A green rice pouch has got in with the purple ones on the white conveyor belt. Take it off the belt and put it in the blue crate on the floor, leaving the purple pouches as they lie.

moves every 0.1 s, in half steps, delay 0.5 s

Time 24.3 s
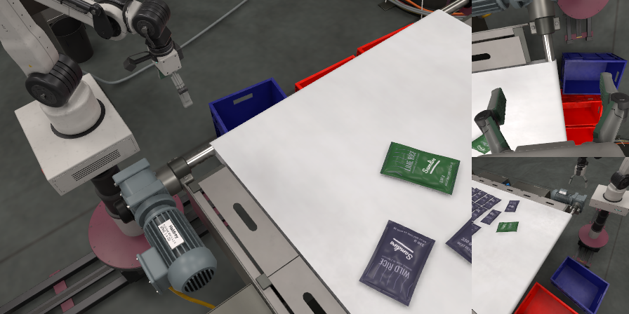C554 R430718471500600500444500583126e317611502

hold
R508504499500504498500
R522508498502510496500
R541516494503520494500
R557522490505530492500
R570528485505538490500
R578532482507544489500
R582532483507548489500
R582534483509550487500
R580532482509552487500
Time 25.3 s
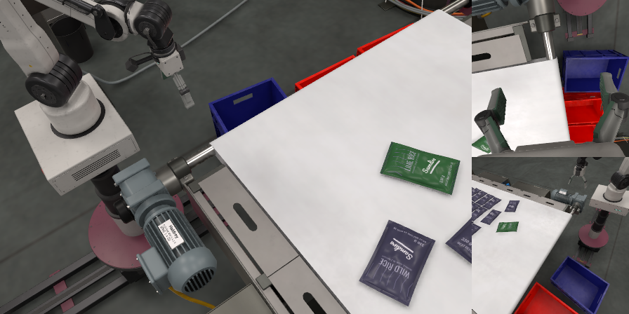C554 R434720470502600501449500586126e321610501

R578532484511552487500
R578528484513550487500
R576526484513550489500
R574524484515550490500
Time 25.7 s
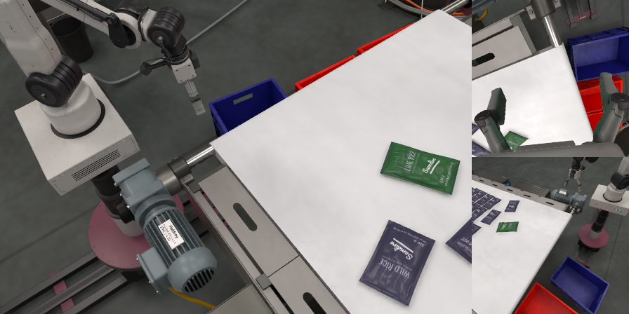C554 R446724468508600503470499595126e333610497

R570526483515550490500
R570526483515550490500
R570526485515550490500
R568522487517550490500
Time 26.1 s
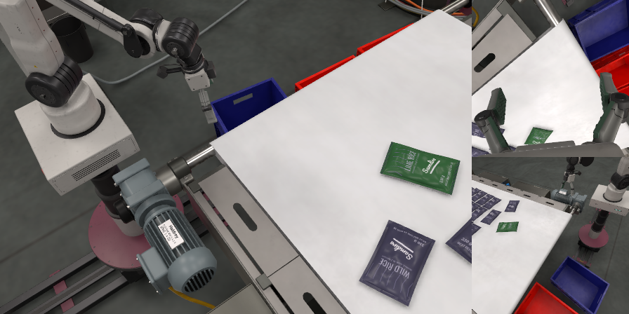C554 R458729466515599506497494600126e344611494

R566522487519550490500
R564522487519550492500
R564522489519548492500
R564524489519548492500
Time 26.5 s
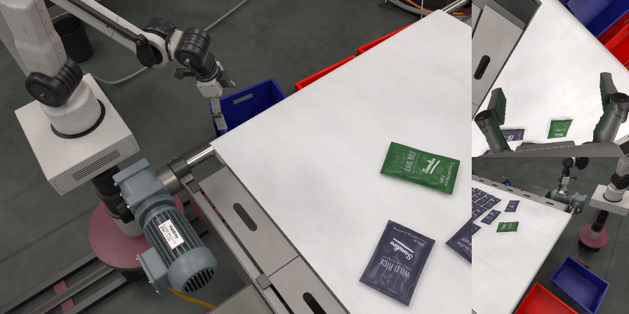C554 R467733464521597509520487597126e351612491

R564524489521548492500
R562524488523548492500
R564524487523548492500
R562524486523548492500
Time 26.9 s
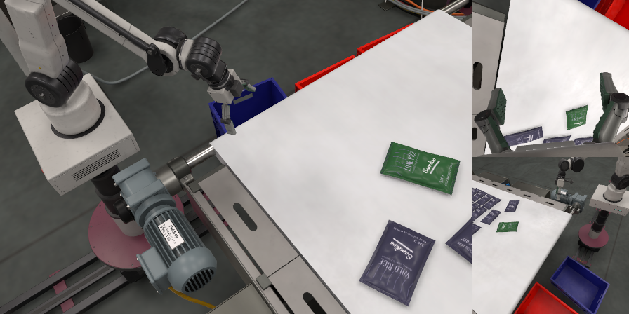C554 R478736462528595511544477587126e359614488

R562524486523546492500
R560522486525546493500
R560520486527546495500
R560520486527546495500
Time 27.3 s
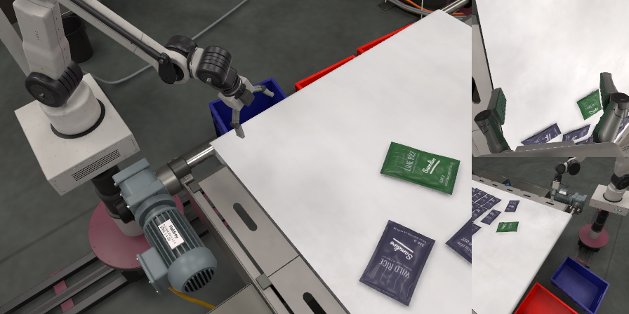C554 R487740460535593513563466570126e367617486

R560520486527546495500
R560522488527544495500
R559522490527544495500
R559520490529544495500
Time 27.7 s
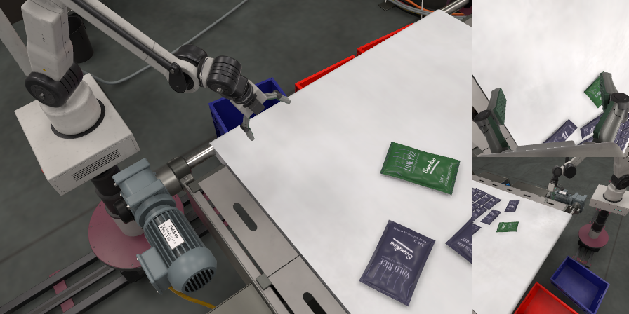C554 R498744458543589515578455544126e376621482

R561520490529544495500
R562520488531542495500
R562522486531542495500
R562522486531542495500
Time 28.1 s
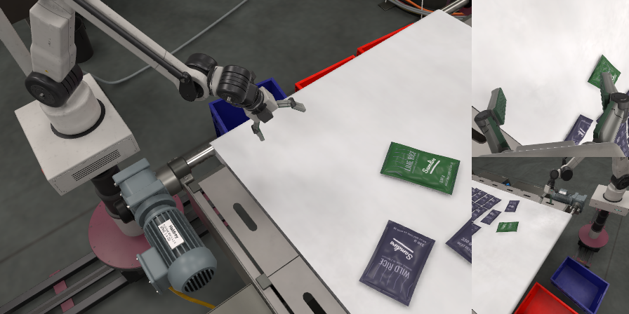C554 R506747456548586517584450521126e381624480

R562522486531542495500
R562522488531540495500
R562524488533540495500
R562524488533540495500
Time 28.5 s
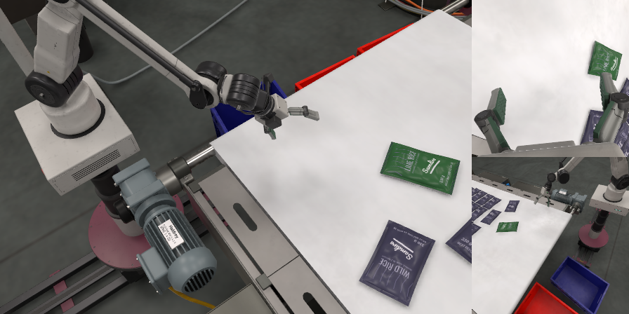C554 R515750455554583518584447493126e388628477

R564524487533540495500
R564524487533538495500
R566524485533538495500
R566524485532536497500
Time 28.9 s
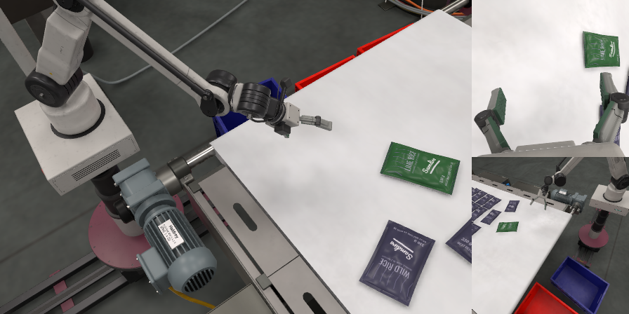C554 R525753453559578519579449466126e395633475

R564524485534536498500
R564524487534536498500
R566524485535536496500
R568524487533534495500
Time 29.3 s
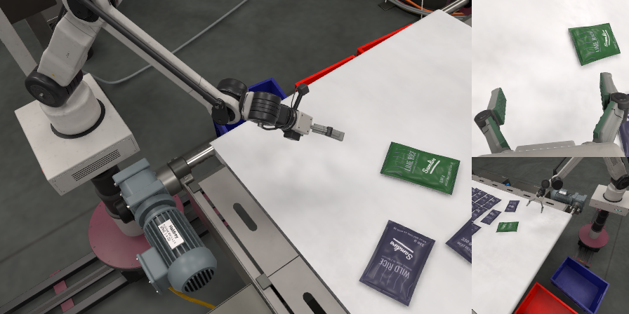C554 R535757451565574519568455442126e401639473

R568526487533532495500
R568530487533532495500
R568530485535532496500
R572532486534532498500
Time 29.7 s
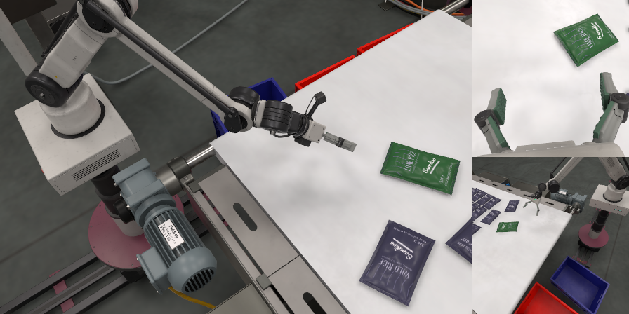C554 R545761449569570519555467423126e408646470

R578534484532528497500
R582536485525524497500
R584540483
R576536484
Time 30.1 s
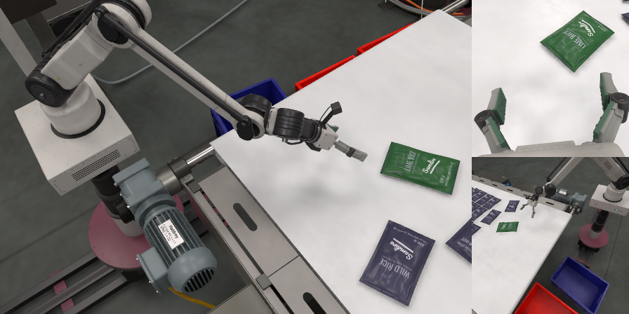C554 R555765447574565518539481410126e414654469

R564530487
R543520491
R525510495
hold
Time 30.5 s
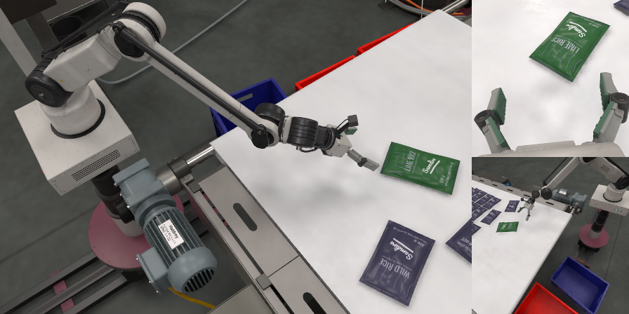C554 R567770445577561518525497403126e421664467

hold
hold
R502502500
R512514497
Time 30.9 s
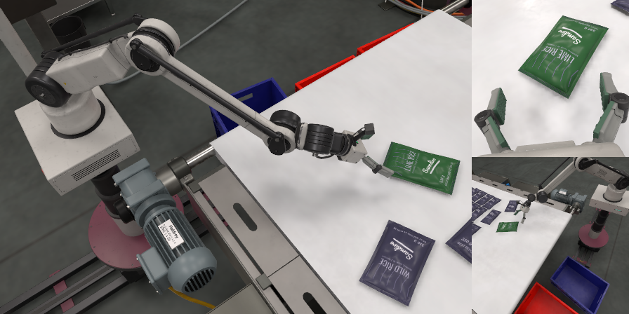C554 R577775443578560517521500402126e427675466

R525526493
R541544490502498500500
R551554491
R553556496
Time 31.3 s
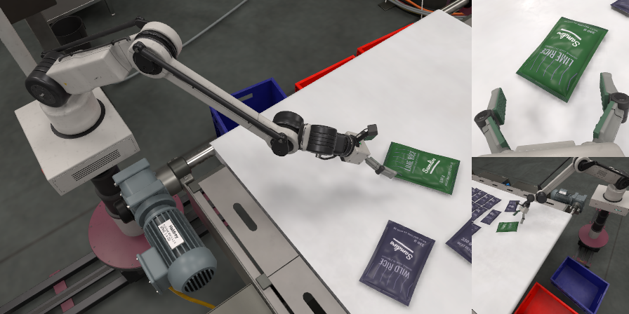C554 R579775442578560517521499402126e427676466

R548550501500500500460
R536538504500500500460
R524528505500500500460
R512516501500500500460
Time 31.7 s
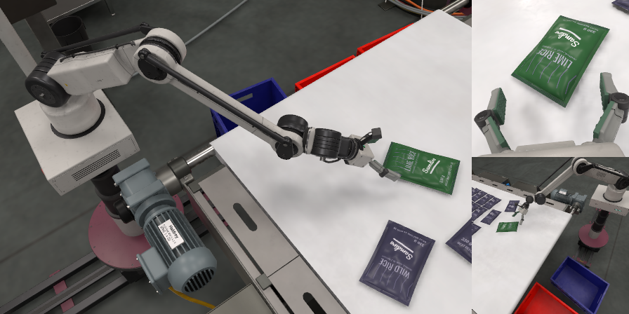C554 R583779441578560517522500402126e429681465

R506508501500500500460
R502504500500500500490
R502502502500500500490
R502504502500500500490
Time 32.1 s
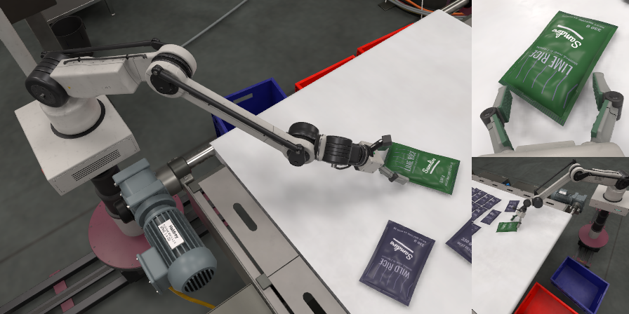C554 R590787441578560518522500402106e434694465

R502502498500500500490
R502504500500500500490
R502504500500500500490
R502504500500500500490
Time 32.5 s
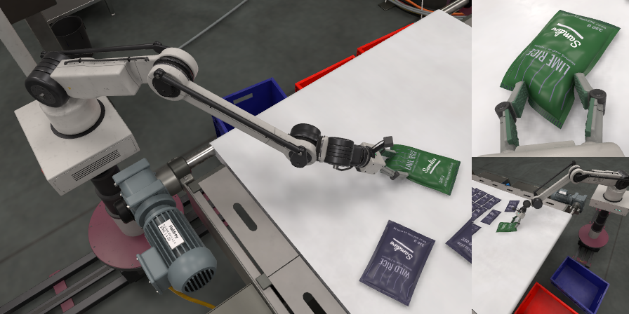C554 R590788442578560518522500403076e434697465

R502504500500500500490
R502504500500500500490
R502504500500500500490
R502504500500500500490
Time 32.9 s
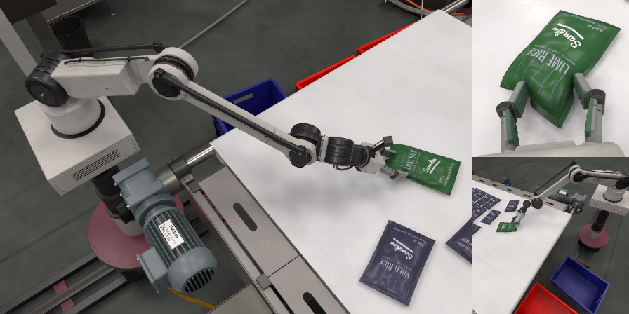C554 R591788442578560518522500402068e434697465

R502504500500500500490
R502504500500500500490
R500504498500500500490
R502506498498500502490
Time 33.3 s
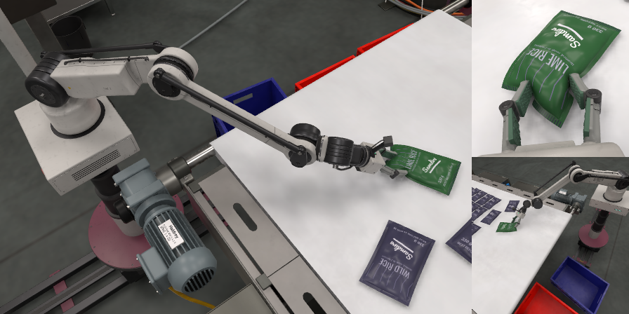C554 R591788442578560518522500402058e434697465

R500506500498500502490
R500506498498500502490
R500506496498500500490
R500506496498500500490
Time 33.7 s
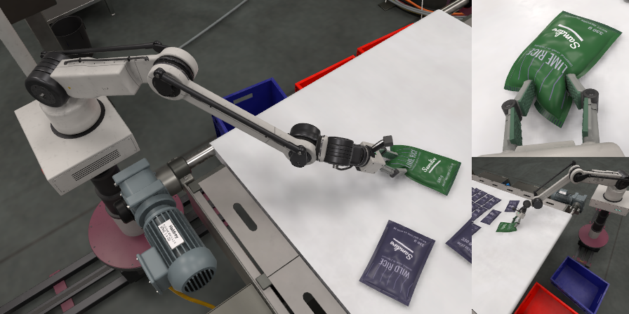C554 R591787442578559518522501402047e434697465

R500506496498500500490
R502506498500500500490
R502506496498502502490
R502506496498502502490
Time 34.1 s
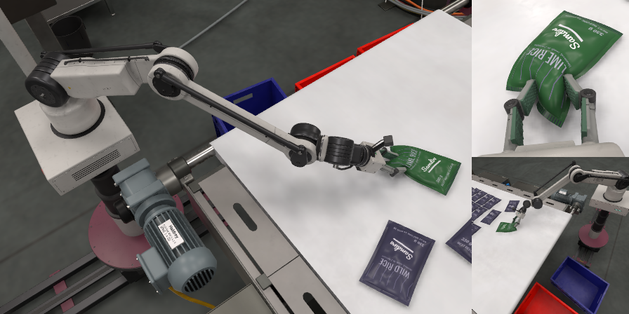C554 R591787442578560518522501403040e434697465

R502506496498502500490
R502506496498500500490
R504506496498500500490
R504506498498500500490
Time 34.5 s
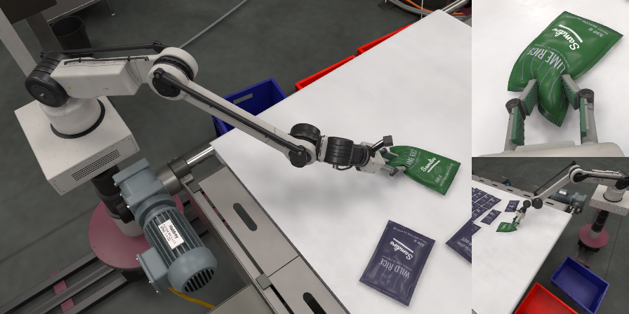C554 R590787442578560519523501403034e434697465

R504506498498502500490
R504506498500502500490
R504506498500502500490
R504506496500502500490
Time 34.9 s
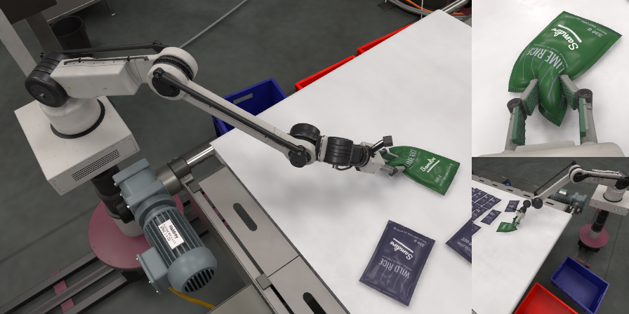C554 R590787442578560519523500403028e434697465

hold
R502500498
R502486496498500500500
R500466496
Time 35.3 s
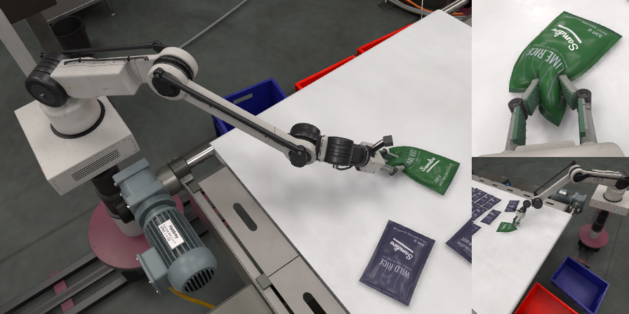C554 R590787442578560518523501403024e434697465

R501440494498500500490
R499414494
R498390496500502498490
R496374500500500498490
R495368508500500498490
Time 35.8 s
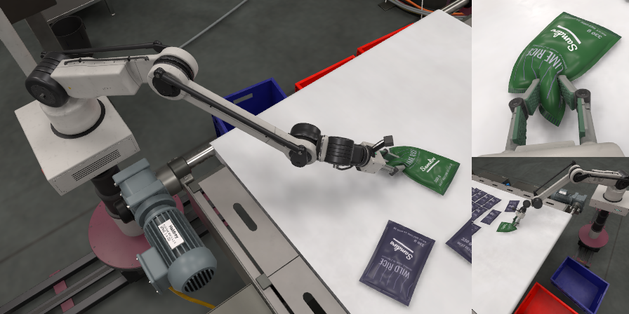C554 R591787442578560518522500403023e434696465

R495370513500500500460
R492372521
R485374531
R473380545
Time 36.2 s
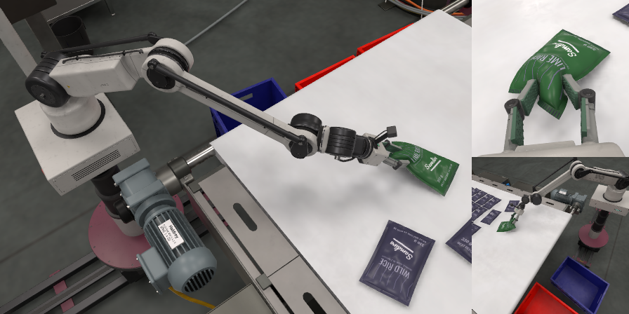C554 R591774441578560517522500402040e432689465

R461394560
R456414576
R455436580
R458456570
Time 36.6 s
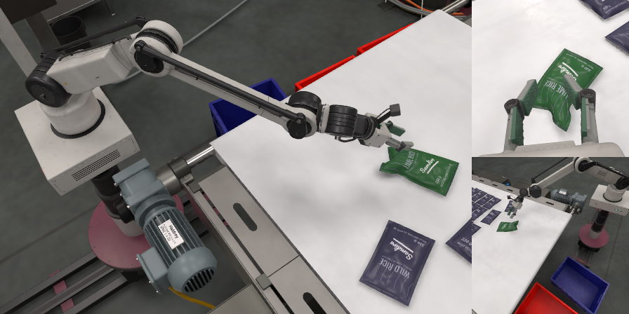C554 R589752443578560517522500402040e427673468

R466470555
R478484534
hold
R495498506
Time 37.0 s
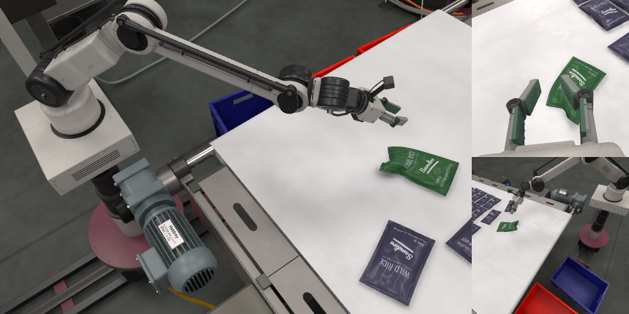C554 R584738452578560517522500402026e421662472

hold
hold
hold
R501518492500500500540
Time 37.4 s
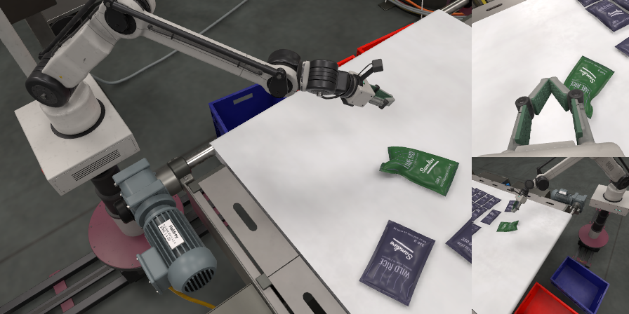C554 R579733460578560517522500402000e416652477

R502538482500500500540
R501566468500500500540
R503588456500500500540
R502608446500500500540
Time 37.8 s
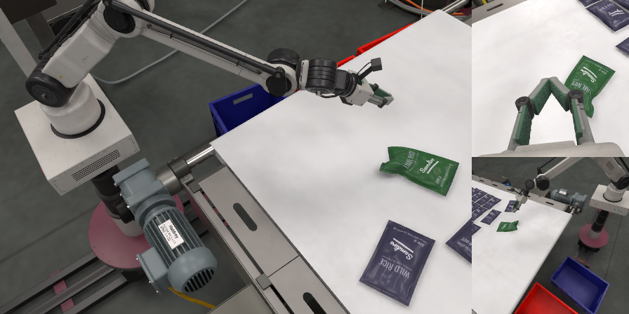C554 R579733460578560517522500402000e415652477

R503622438500500500540
R503628434500500500540
R505626432500500500540
R505612436500500500540
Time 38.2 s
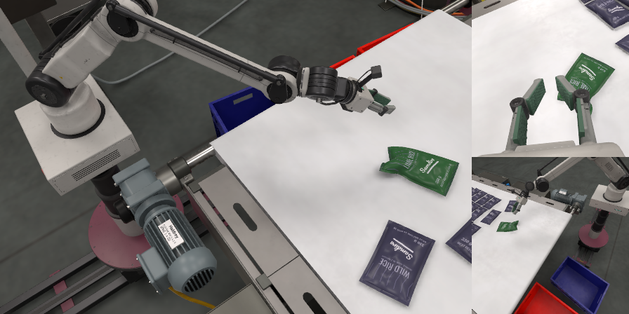C554 R579739458578560517522500402026e417654476

R506596446500500502536
R504576458
R503558470
R502538482500500500500
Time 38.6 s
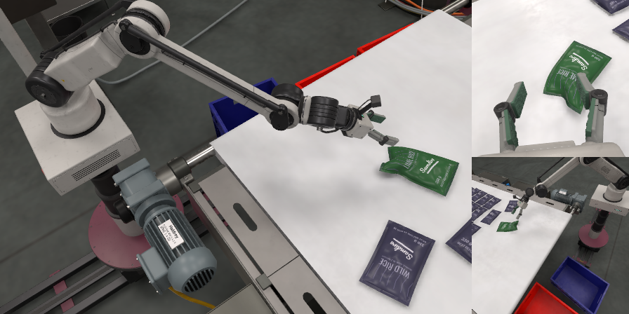C554 R579757448578560517522500402083e422664471

hold
hold
hold
hold
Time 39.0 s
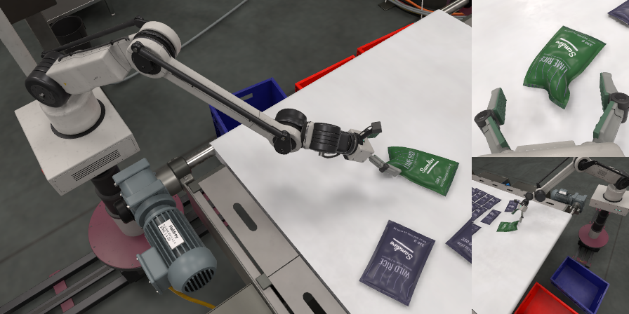C554 R580772440578560518522500402126e427676465

hold
R512512505
R525526513
R540546518
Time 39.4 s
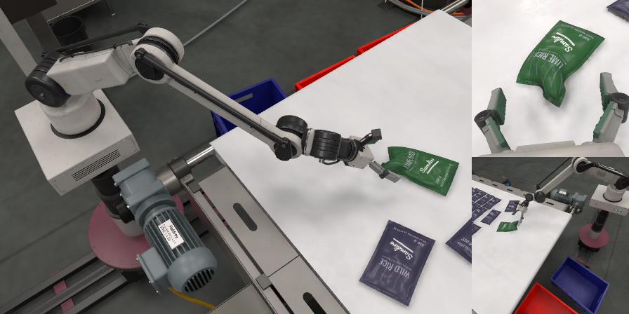C554 R581775439578560518522500402126e428679464

R548558523
R548558521
R540552518500500500460
R529538513500500500460
R517526506500500500460
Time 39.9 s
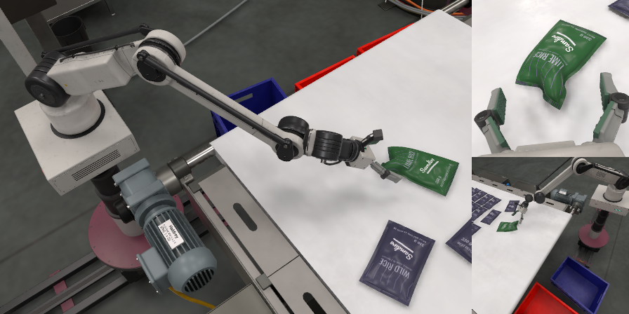C554 R582777440578560518522500402126e429681464

R510514503500500500460
R506506501500500500460
R504504498500500500490
R504506498500500500490
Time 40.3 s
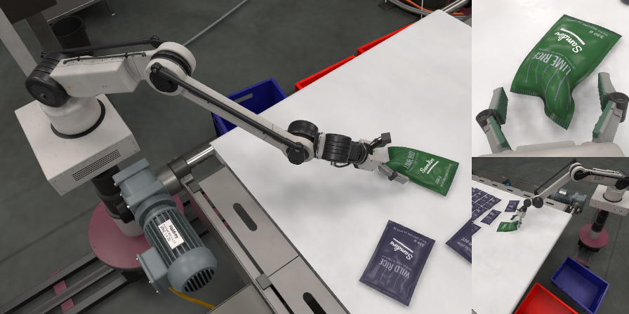C554 R589786443578560518522500403118e433693465

R502504500498500500490
R502504500498500500490
R502504500500500500490
R502506496500500500490
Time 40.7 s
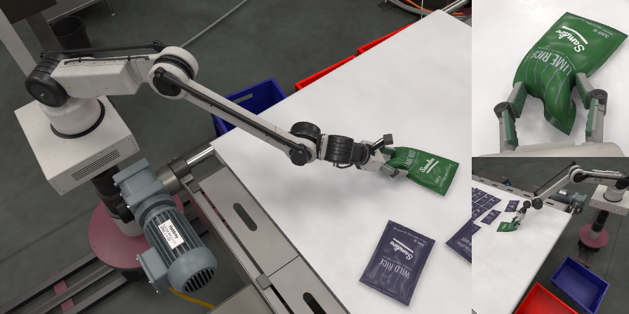C554 R591788444578560518523500403071e435697466

R502506496498500500490
R502506500498500500490
R504508498498502500490
R504508498498502500490
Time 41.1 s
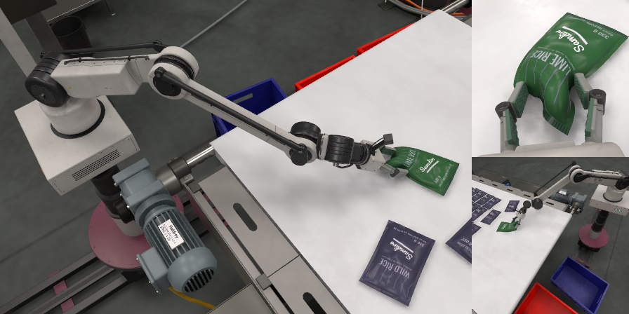C554 R591788444578560519523501403071e435697466

R504508496498502502490
R504508496498500502490
R504508496498500502490
R504508496498500500490
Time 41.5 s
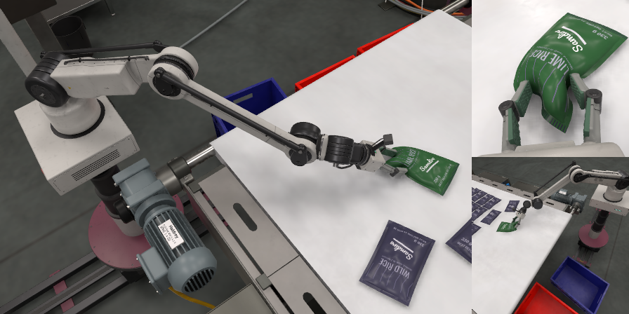C554 R591787444578560519523501403059e434697466

R502508496496500500490
R502508496496500500490
R502508498498500500490
R502508498498500500490
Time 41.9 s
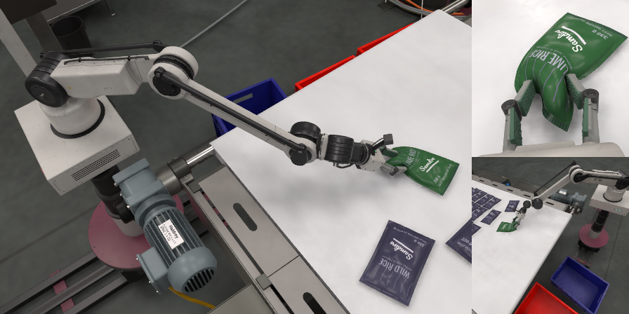C554 R591787444578560519522501403048e435697466

R502508496498500502490
R500508496498500502490
R500508496498500502490
R500508496498500502490
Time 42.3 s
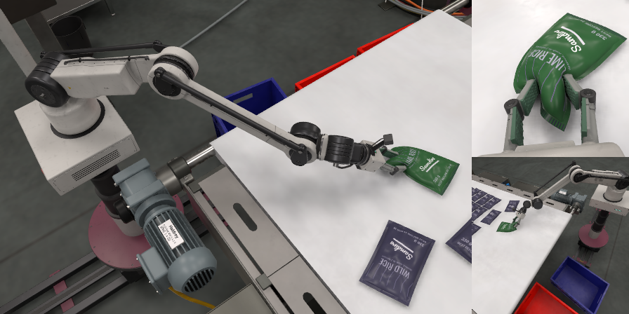C554 R591787444578559518522501403037e435697466

R500508496498500502490
R500508498498500502490
R498508498498500502490
R498508498498500502490
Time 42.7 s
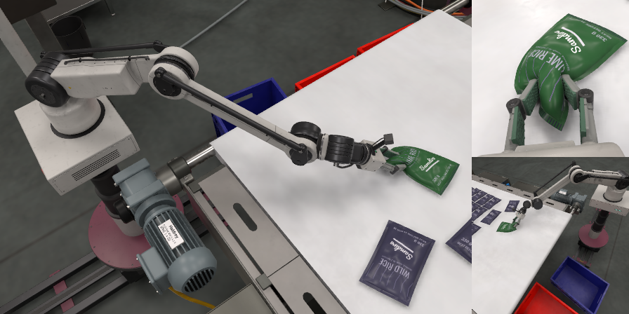C554 R591787444578559518522501403031e435697466

R500508498498500502490
R500508500498500502490
R498508498500500502490
R498508498500500502490
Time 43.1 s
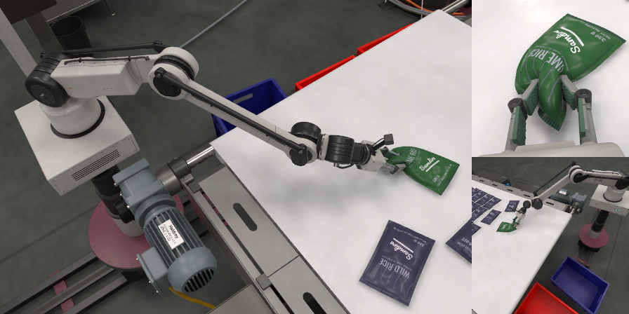C554 R591787443578559518522501402024e435697466

R500508500500500502490
R500508502500500502490
R500506502498500502491
R500506502500500500491
